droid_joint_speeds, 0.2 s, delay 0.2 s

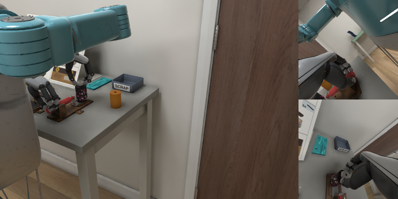R joints 100 1 -101 100 64 -107 138, 459 2 894, 0 1 -100, 76 -64 0, 23, tips 15 27 124, 24 65 126, 6 65 125. L joints 92 45 -119 131 44 -9 18, 305 6 850, 0 -40 -92, 1 92 -40, 17, tips 15 -31 124, 23 -63 126, 6 -64 125. Torso joints 249. Base. Camera -216 -665 1277, 78 43 -45, 49 -87 1

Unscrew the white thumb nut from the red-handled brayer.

[0.00, 0.00, 0.00, 0.00, 0.00, 0.00, 0.00, 0.96, 0.009, 0.051, -0.025, -0.005, -0.031, -0.011, -0.005, -0.028, -0.016, 0.00, 0.00, 0.00, 0.00, 0.00, 0.00, 0.00, 0.97, 0.000, 0.000, 0.000, 0.000, 0.000, 0.000, 0.000, 0.000, 0.000, 0.000, 0.000, 0.000, 0.00]
